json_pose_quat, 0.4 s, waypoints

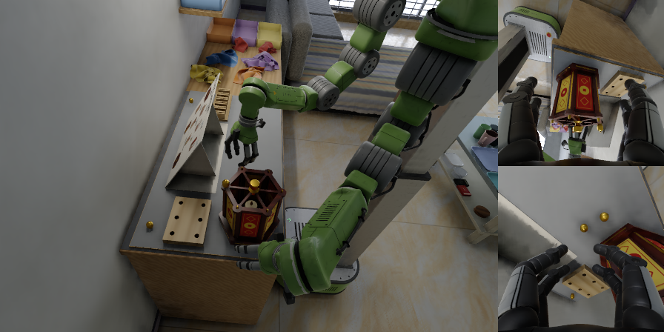R 474 66 952, 11 12 -99, -72 69 0, 38, tips 18 -27 146, 18 27 146, -18 26 146, -18 -26 146. L 383 436 1005, 11 -48 -87, 97 23 0, 126, tips 18 74 147, 18 -74 147, -18 -74 147, -18 74 147. Base. Camera 475 736 1645, -4 -68 -74, -100 -3 8
{"right": {"position": [0.474, 0.066, 0.952], "rotation": [0.076, -0.391, 0.917, 0.035], "gripper": 0.038, "thumb": [0.018, -0.027, 0.146], "index": [0.018, 0.027, 0.146], "middle": [-0.018, 0.026, 0.146], "ring": [-0.018, -0.026, 0.146]}, "left": {"position": [0.383, 0.436, 1.005], "rotation": [0.201, 0.599, 0.759, -0.161], "gripper": 0.126, "thumb": [0.018, 0.074, 0.147], "index": [0.018, -0.074, 0.147], "middle": [-0.018, -0.074, 0.147], "ring": [-0.018, 0.074, 0.147]}, "base": [0.000, 0.000, 0.000]}

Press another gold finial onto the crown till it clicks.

{"right": {"position": [0.470, 0.073, 0.884], "rotation": [0.080, -0.385, 0.919, 0.035]}}
